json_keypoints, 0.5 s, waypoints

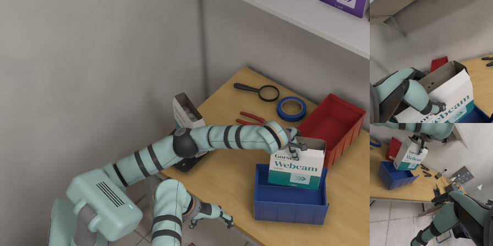R 466 41 331, 0 0 -100, 100 0 0, 81, tips 13 -10 103, 18 89 104, 3 89 105. L 747 285 306, 32 -10 -94, -29 -96 0, 48, tips 13 -11 105, 18 -72 106, 4 -72 105. Camera 445 -734 1674, -2 65 -76, 100 -6 -7
{"right": {"points": [466.2, 41.2, 451.1, 415.6, 40.9, 331.3, 516.2, 41.1, 331.0], "thumb": [12.6, -10.2, 103.3], "index": [17.8, 89.0, 104.3], "middle": [3.4, 89.5, 105.3]}, "left": {"points": [708.2, 296.7, 419.4, 737.2, 252.1, 306.5, 756.9, 317.5, 306.4], "thumb": [13.3, -10.7, 104.6], "index": [17.5, -71.6, 105.5], "middle": [3.7, -71.7, 105.3]}}

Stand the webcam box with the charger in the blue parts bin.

{"right": {"points": [465.7, 40.9, 451.2, 415.2, 40.7, 331.3, 515.8, 40.9, 331.2]}, "left": {"points": [707.2, 296.1, 386.4, 738.4, 258.6, 273.6, 753.8, 309.7, 273.5], "thumb": [15.5, -37.3, 98.6], "index": [17.2, -54.7, 103.5], "middle": [3.2, -60.9, 103.4]}}
